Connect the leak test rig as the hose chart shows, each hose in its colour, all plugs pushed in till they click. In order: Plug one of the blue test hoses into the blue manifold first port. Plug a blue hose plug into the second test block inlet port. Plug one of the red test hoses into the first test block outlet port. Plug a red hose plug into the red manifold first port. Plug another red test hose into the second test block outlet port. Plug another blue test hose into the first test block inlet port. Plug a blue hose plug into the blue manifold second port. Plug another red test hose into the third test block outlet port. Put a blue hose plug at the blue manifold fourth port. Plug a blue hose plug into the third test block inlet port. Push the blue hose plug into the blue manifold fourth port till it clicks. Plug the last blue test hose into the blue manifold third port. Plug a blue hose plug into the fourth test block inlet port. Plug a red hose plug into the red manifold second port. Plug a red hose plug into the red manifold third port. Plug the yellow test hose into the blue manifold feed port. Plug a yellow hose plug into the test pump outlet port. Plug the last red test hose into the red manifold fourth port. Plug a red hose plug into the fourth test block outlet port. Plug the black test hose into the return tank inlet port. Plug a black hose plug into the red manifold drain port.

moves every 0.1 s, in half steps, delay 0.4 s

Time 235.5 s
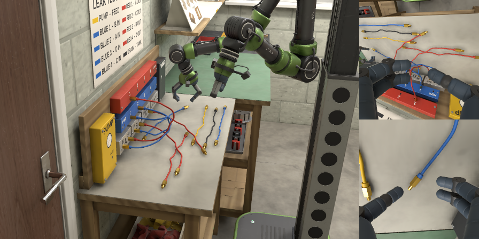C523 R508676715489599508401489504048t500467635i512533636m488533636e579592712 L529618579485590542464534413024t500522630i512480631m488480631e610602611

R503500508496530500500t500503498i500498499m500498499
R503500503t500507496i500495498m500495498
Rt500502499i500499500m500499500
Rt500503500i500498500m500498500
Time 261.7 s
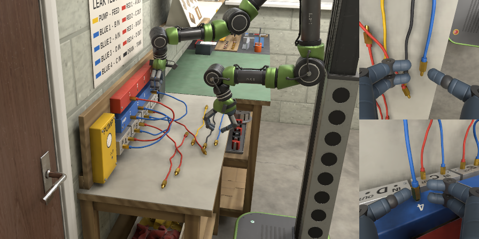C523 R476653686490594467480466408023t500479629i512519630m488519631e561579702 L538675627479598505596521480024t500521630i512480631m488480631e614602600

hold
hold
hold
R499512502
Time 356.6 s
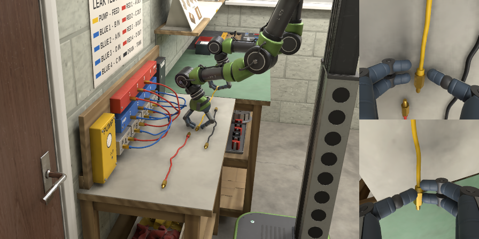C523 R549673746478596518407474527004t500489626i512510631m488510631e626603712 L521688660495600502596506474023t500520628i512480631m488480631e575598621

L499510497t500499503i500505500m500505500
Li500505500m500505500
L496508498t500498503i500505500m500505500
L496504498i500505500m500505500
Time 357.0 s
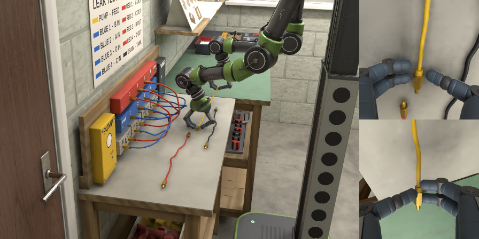C523 R549673746478596518407474527004t500489626i512510631m488510631e625603712 L522689660495600502596505474021t500518627i512480631m488480631e574598621

L496500498t500498503i500505500m500505500
L496494498t500503502i500505500m500499500
L498488499i500505500
L502478501i500505500
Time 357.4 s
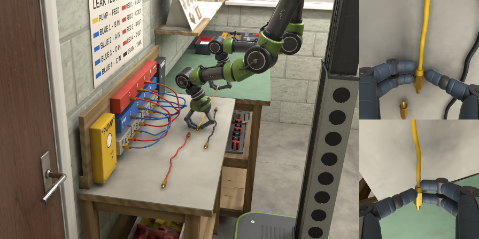C523 R549673746478596518407474527004t500489626i512510631m488510631e625603712 L522688660495600502596505474013t500516627i512486631m488486631e574598621

L505458504502500505500i500505500
L508446508503498508500t500501500i500505500
L507454505i500505500
L506476502t500497499i500502499m500502499
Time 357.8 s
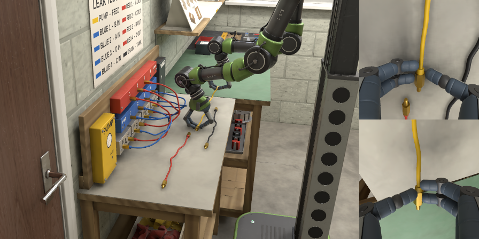C523 R549673746478596518407474527004t500489626i512510631m488510631e625603712 L521687660495600502596506474012t500518629i512492631m488486631e574598621

Lt500491496i500504496m500507497
Lt500495500i500498500m500505500
Lt500497501m500504501
Lt500498502i500497502m500503501
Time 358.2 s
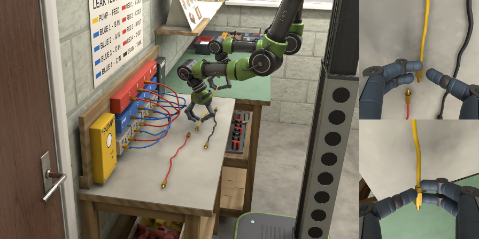C523 R549673746478596518407474527004t500489626i512510631m488510631e626603712 L521680661491600503596509475011t500519629i512497631m488485631e579600618

L509500495t500496501m500505500
L522502485501500503500t500496500m500505500
L530512482500502500500t500495500
L530528482497502497500t500495500
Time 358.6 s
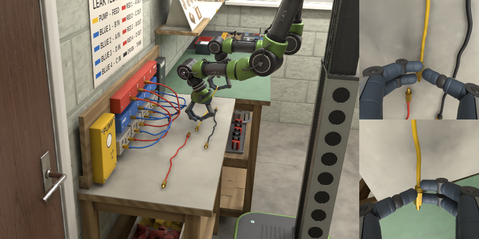C523 R549673746478596518407474527004t500489626i512510631m488510631e626603712 L521679661491600503596509475002t500513629i512497630m488491631e579600618

L521536487496502494500t500496498i500503498m500503498
L510534491t500492493i500507495m500508495
L503524497t500495494i500505496m500505496
Lt500506499i500493500m500493500
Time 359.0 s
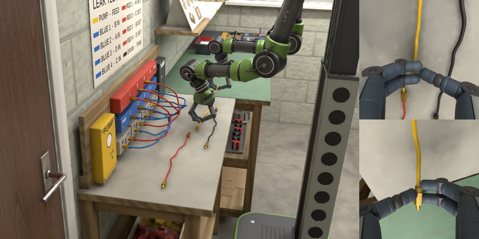C523 R549673746478596518407474527004t500489626i512510631m488510631e626603712 L524681659491600503596509474000t500508629i512496631m488495631e582601616

L503504499t500517503i500480502m500480502
Lt500516503i500482502m500482502
Lt500516502i500484501m500485501
Li500490500m500486500
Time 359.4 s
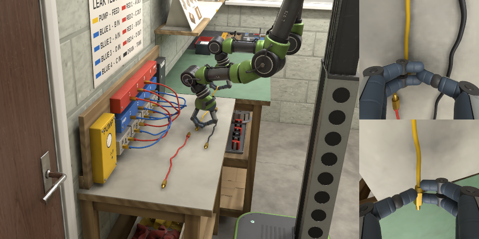C523 R549673746478596518407474527004t500489626i512510631m488510631e626603712 L526686658494600502596507474000t500505626i512498629m488498628e581600617

hold
Lm500495500
Lm500500501
hold
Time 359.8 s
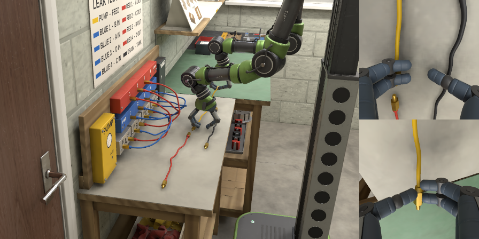C523 R549673746478596518407474527004t500489626i512510631m488510631e626603712 L526687658494600502596507474027t500523629i512479630m488480630e581600617

L503490499t500499500m500500501
L503474497501500503500t500497499i500503499m500501499
L502458496505498509500t500493497i500506498m500504498
L502450496507496514500t500488495i500509497m500508497
L503456497507496514500t500497501i500504501m500504501
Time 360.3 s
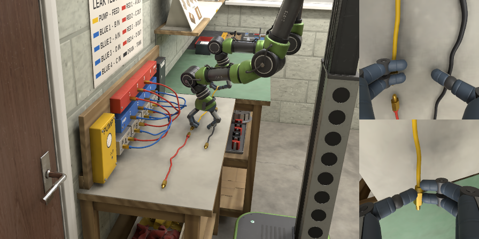C523 R549673746478596518407474527004t500489626i512510631m488510631e626603712 L526687658494600502596507474036t500527629i512474630m488473631e581600617

L503472497504498511500t500501503i500501502m500503502
Lt500500502i500501501m500501501
Lt500502502i500499501m500502501
Lt500501501m500501500
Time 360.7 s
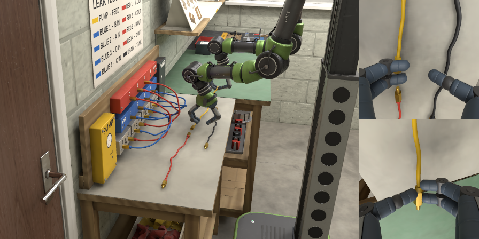C523 R549673746478596518407474527004t500489626i512510631m488510631e626603712 L526681658490599504596511475025t500520627i512479629m488477629e585601614

hold
hold
R508498497 L503496503502504501500
R517498496 L503492512501510503500
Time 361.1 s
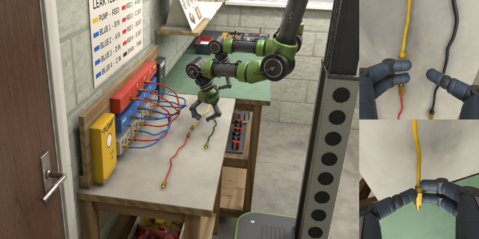C523 R549673746478596518407474527004t500489626i512510631m488510631e626603712 L526677658485599505596516476022t500519629i512481630m488479630e588602612

R531498494503506499500 L504488526502522505500
R548498490504514500500 L504484541503532508500
R565498487510526498500 L505482553502544510500
R581500485512540497500 L507478560504550511500
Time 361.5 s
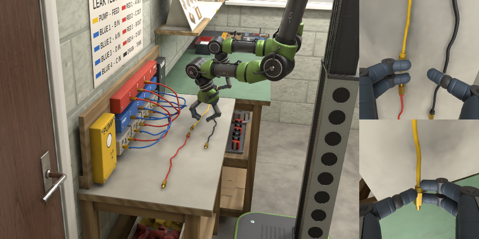C523 R549673746478596518407474527004t500489626i512510631m488510631e626603712 L526677658485599506596516476024t500521630i512480631m488480631e588602612

R591502485518552495500 L507476560504550511500
R598504486521562492500 L506478555505544509500
R600502487520566489500 L505482544504534506500
R598498486521566487500 L503486528503524503500
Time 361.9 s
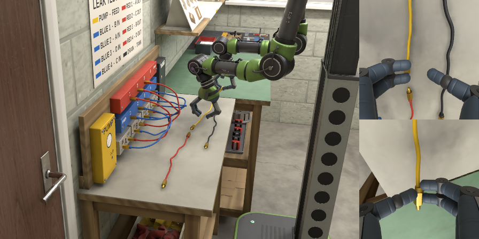C523 R556673744480596522409473533004t500489626i512510631m488510631e632603710 L527675664482598510589520460024t500521630i512480631m488480631e588602614

R591496487517562486500 L501492513
R580498487515554487500
R560500491511540490500
R544500493508528492500
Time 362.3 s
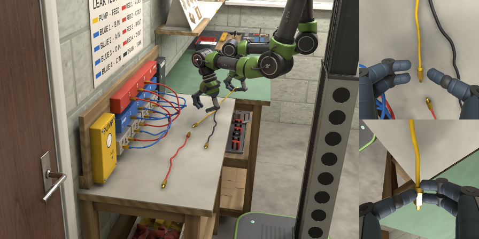C523 R572673743494593537424472559004t500489626i512510631m488510631e643601706 L527672674481597517574526438024t500521630i512480631m488480631e587601617

R526498496
R512498497501508498500
hold
hold
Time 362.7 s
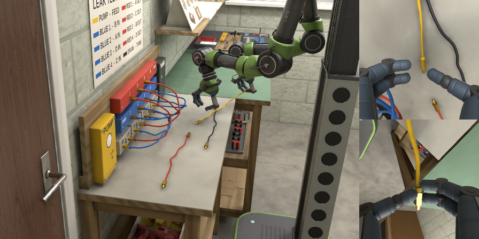C523 R587673741514589544445470578004t500489626i512510631m488510631e649599704 L527671676481596519571526434024t500521630i512480631m488480631e586601618

hold
L498526504491492492500
L494552508483484484500
L489570510479478478500
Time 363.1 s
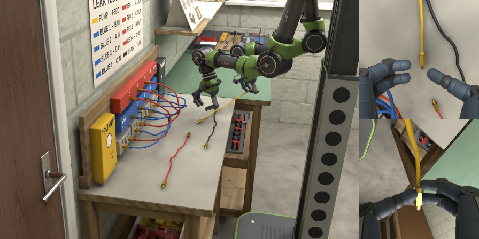C523 R590673741519588544450470581004t500489626i512510631m488510631e650599704 L527671676481596519571526434024t500521630i512480631m488480631e586601617

L489572510480476476500
L496560505486482483500
L502546501493490491500
L506532496
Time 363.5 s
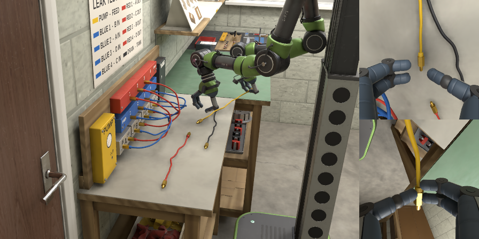C523 R590673740519588544450470581004t500489626i512510631m488510631e650599704 L527675676485598514574521436024t500521630i512480631m488480631e583600621

L506522496
L503512499
hold
Lt500502502
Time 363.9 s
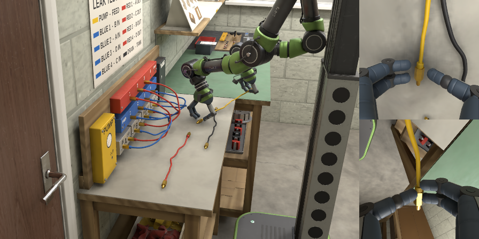C523 R590673741519588544450470581004t500489626i512510631m488510631e650599704 L526686678495600503582506444024t500521630i512480631m488480631e572595631

L497506501t500498502i500504500m500504500
Lt500497502i500505500m500505500
Li500505500m500505500
L500506500t500497502i500505500m500505500
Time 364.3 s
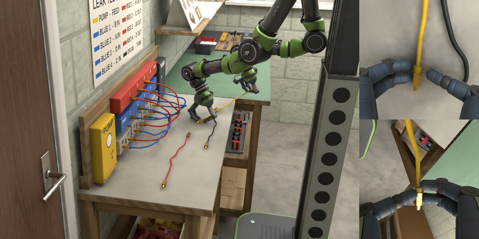C523 R590673740519588544450470581004t500489626i512510631m488510631e650599704 L526688677495600503583506444022t500519628i512480631m488480631e570594633

Lt500497502i500505500m500505500
Lt500497502i500505500m500501500
Lt500502502i500505500
L500504500t500499499i500502498m500503498
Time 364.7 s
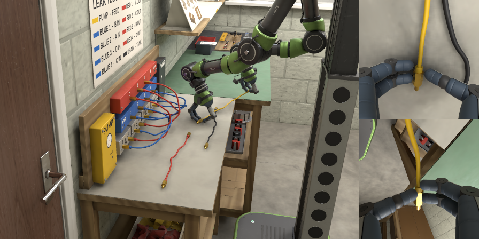C523 R590673741519588544450470581004t500489626i512510631m488510631e650599704 L526688678495600503583505444015t500516628i512484631m488484631e570594633

L500502500t500494496i500505496m500508496
L501496498t500488493i500508494m500511494
L501490498t500487493i500509495m500511495
L503480499
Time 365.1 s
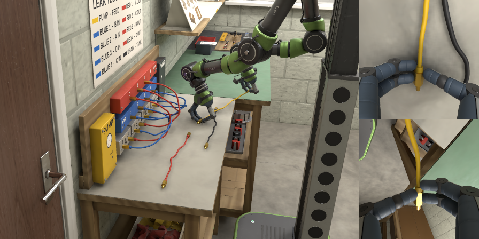C523 R590673741519588544450470581004t500489626i512510631m488510631e650599704 L526688678495600503583506444011t500514629i512488631m488485631e570594633

L507472499i500509495
L509456504i500510494m500510494
L510448507
L508458508
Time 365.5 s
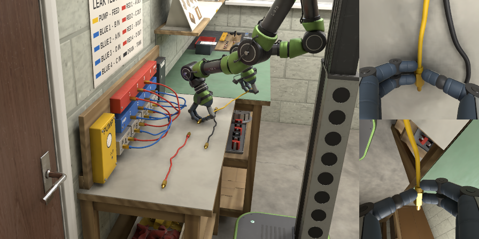C523 R590673741519588544450470581004t500489626i512510631m488510631e650599704 L526688678495600503583506444005t500511626i512489630m488489630e570594632

hold
hold
hold
hold
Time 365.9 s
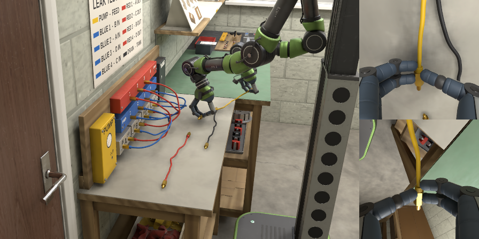C523 R590673741519588544450470581004t500489626i512510631m488510631e650599704 L527681679495600503583506444004t500510626i512489630m488488630e573596630

R496498500502496501500 L503496493504500506500
R489494500503490503500 L506490487510502513500
R477488499504478506500 L510480478514504517500
R466480494503466508500 L514468469517508521500
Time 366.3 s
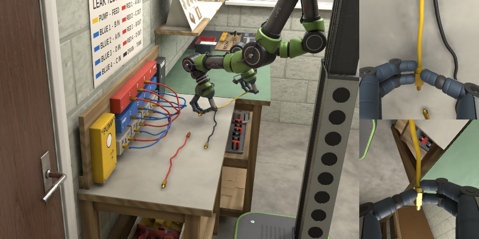C523 R590673741519588544450470581004t500489626i512510631m488510631e650599704 L527679679495600503583506444004t500510626i512489630m488488630e574596630

R455474493500454509500 L518458460517510521500
R446472494496446509500 L518450453516514522500
R443470497491436511500 L517446451515516520500
R442470499484428513500 L516446453514516519500
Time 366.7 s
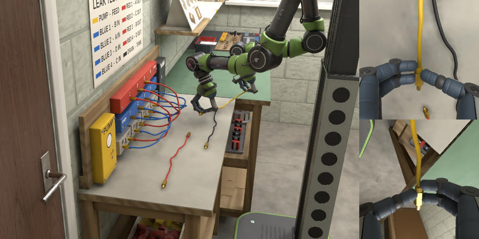C523 R587672741514587547444468576004t500489626i512510631m488510631e650599704 L528677677488599509581515443004t500510626i512489630m488488630e579598625

R442468499476416509500 L516446453512516518500
R441468496473408508500 L516446453510516517500
R439468495476408505500 L515448456509516515500
R437468494481414505500 L511456459506514511500
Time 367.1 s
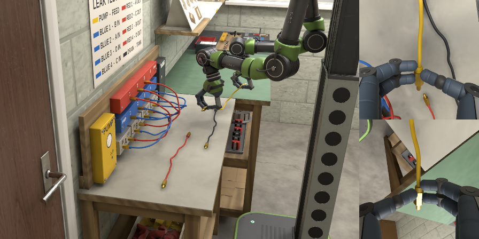C523 R577667740493589545424466555004t500489626i512510631m488510631e651599706 L530668670477595520573530439004t500510626i512489630m488488630e591602612

R436470492484422502500 L509466469504510506500
R436472492487426501500 L507476479502506505500
R440474491489432500500 L504486491
R448476495490438498500
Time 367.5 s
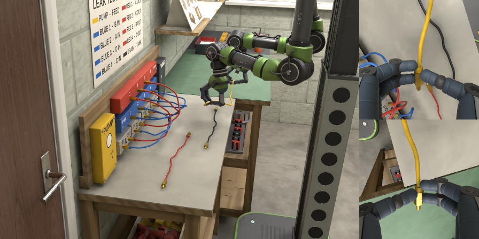C523 R566662739471593521406468514004t500489626i512510631m488510631e649599705 L533659662470591528564541435004t500510626i512489630m488488630e602603603

R460482496493454497500
R474486500496468498500
R487492499498482499500
hold
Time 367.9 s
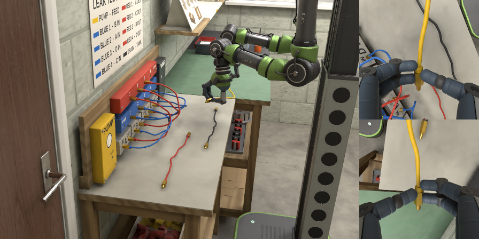C523 R555658737466594499409467476004t500489626i512510631m488510631e641601707 L533655659469590531560544433004t500510626i512489630m488488630e606603599

hold
hold
hold
B500504500
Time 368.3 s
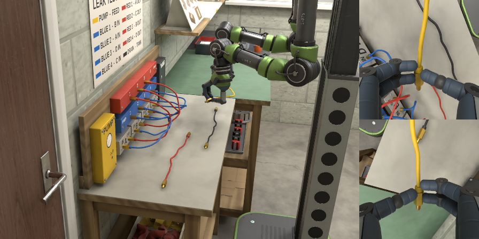C523 R550655737469594490414467460004t500489626i512510631m488510631e635602709 L533655659469590531560544433004t500510626i512489630m488488630e607602599

B500512500
B500521500
B500529500
B500536500
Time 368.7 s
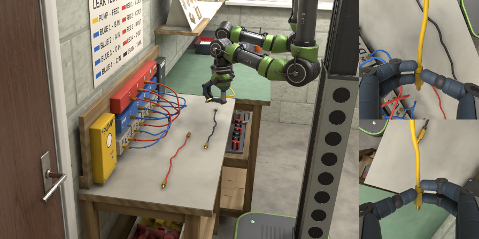C523 R550655737469594490414467460004t500489626i512510631m488510631e634602709 L533655659469590531560544433004t500510626i512489630m488488630e607602599

B500544499
B500550499
B500555500
B500559500
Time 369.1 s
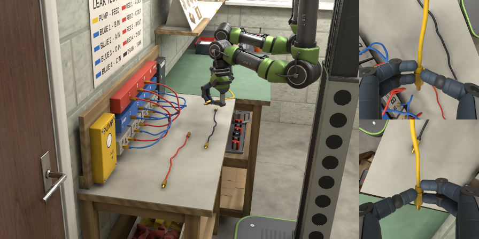C523 R548656728469594490414467460004t500489626i512510631m488510631e633602701 L531655650469590530560543433004t500510626i512489630m488488630e605602591

B500563500
B500566499
B500568499
B500568500
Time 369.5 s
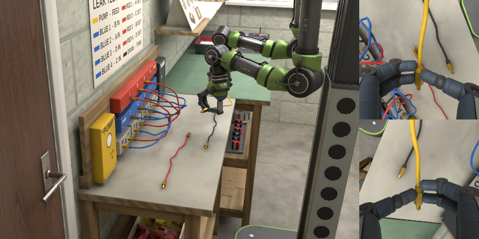C523 R543656706469594490414467460004t500489626i512510631m488510631e628602681 L527655628469590531560544433004t500510626i512489630m488488630e600602571

B500567500
B500565500
B500562500
B500558500
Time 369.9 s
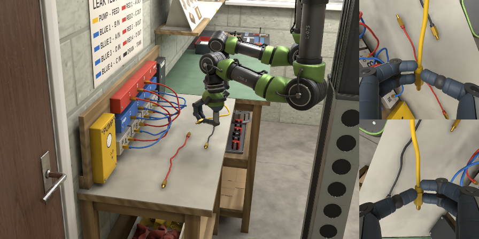C523 R537656678469594490414467460004t500489626i512510631m488510631e622602653 L520655600469590531560544433004t500510626i512489630m488488630e594602543

B500553499
B500548499
B500541500
B500533500
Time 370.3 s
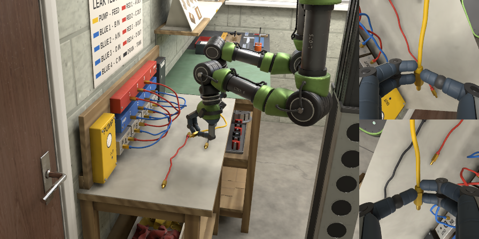C523 R531655650469594491414468460004t500489626i512510631m488510631e616602626 L514655572469590531560544433004t500510626i512489630m488488630e588602516

B500525500
B500518500
B500509500
hold
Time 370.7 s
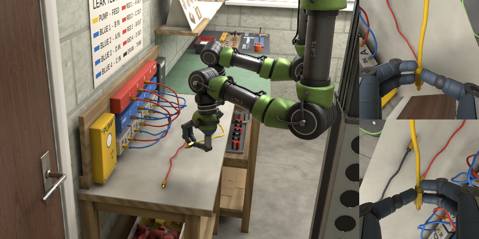C523 R527655631469595491414468460004t500489626i512510631m488510631e611602605 L510655553469590531560544433004t500510626i512489630m488488630e583602495

hold
R499500497499496502500 L498498504500502500500
R494496489499490502500 L491500500500506500500
R488492473497480503500 L482498501500510500500
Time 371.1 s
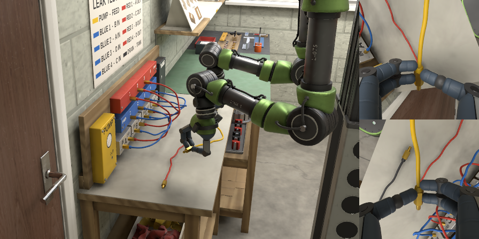C523 R525655625469594491414468460004t500489626i512510631m488510631e610602597 L508655547469590531560544433004t500510626i512489630m488488630e581603487

R481486459496468505500 L475498502500514500500
R474486445493458506500 L469498506497518501500
R470486439492450508500 L461500509496522500500
R464484436490446509500 L450506515494530498500
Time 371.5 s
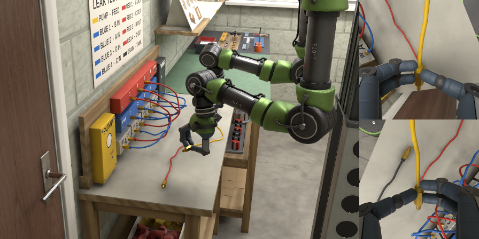C523 R525655625468594489416467457004t500489626i512510631m488510631e610602597 L507655548470590531558543431004t500510626i512489630m488488630e581603488

R460482441490444509500 L436510518491536496500
R456482446489446506500 L424520519491544496500
R453486453489450504500 L415528520490550498500
R453488462490456502500 L412536521490554498500
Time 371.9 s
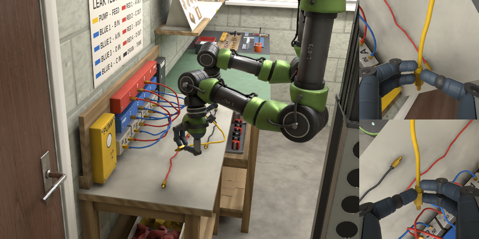C523 R520653615470593478430462439004t500489626i512510631m488510631e609602598 L501655549474591533550542425004t500510626i512489630m488488630e577603491

R456490472492462503500 L411540520489556500500
R458492482492466503500 L410542522488558502500
R460494487492468503500 L405544522488560503500
R462496492493470501500 L403542523488558503500
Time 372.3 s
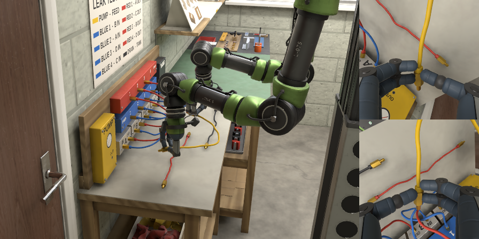C523 R512651606476590463453456423004t500489626i512510631m488510631e603603600 L488659553485593534529537412004t500510626i512489630m488488630e565602500

R466496494495474502500 L403538523489554504500
R471496496497480503500 L414528522491542505500
R479494498497486501500 L429520517494530504500
L451510512497516503500
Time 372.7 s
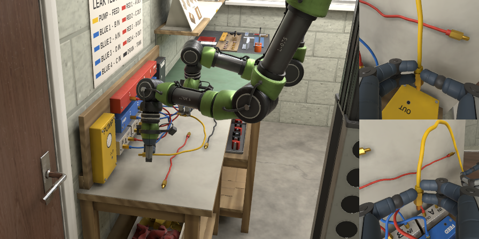C523 R505650602484588455471452417004t500489626i512510631m488510631e595603601 L472667557497595531497531405004t500510626i512489630m488488630e549598509

R496494498500496500500 L467502505499508502500
L484498502
hold
hold
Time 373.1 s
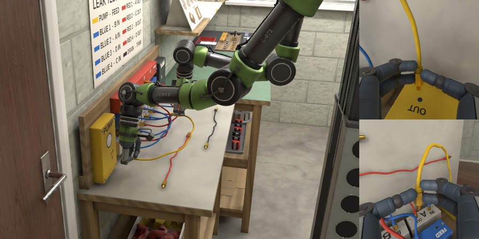C523 R500649602489586451481450416004t500489626i512510631m488510631e588602602 L457673560503596526473526407004t500510626i512489630m488488630e533589518

hold
R503500499
hold
R503500497
